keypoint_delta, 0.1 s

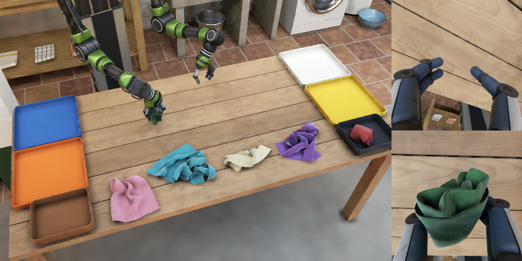R -210 1316 1285, 0 100 0, -91 0 -41, 16, tips 0 -16 145, 12 18 146, -12 17 146. L 35 1241 1484, 0 100 -1, -78 0 -62, 47, tips 0 33 146, 12 -32 147, -12 -31 147. Base. Camera 1393, 0 74 67, 100 0 0

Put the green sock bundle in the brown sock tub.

R500500499486500495513500507t500505498i500496499m500495499 L500500499496500498503500504t500500500i500500500m500500500 B503496503
